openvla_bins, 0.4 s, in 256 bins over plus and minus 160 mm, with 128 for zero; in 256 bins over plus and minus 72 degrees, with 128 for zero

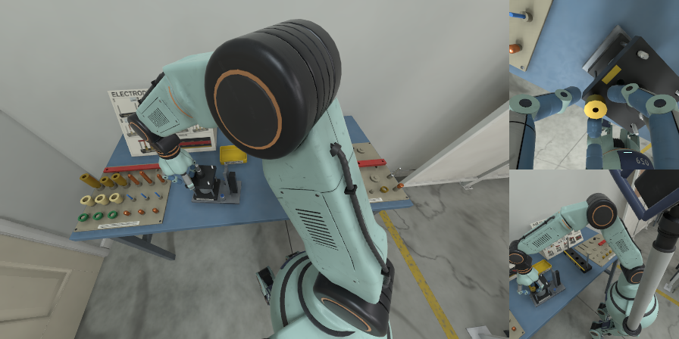R -240 39 601, -1 59 81, 99 -11 9, 35, tips 0 -25 146, 23 12 146, -22 13 146. Base. Head -24 54. Camera 1520, 0 -58 -81

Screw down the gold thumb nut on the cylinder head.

128 128 128 129 106 98 64 128 128 128 128 128 128 128 128 128 128 128 128 128 128
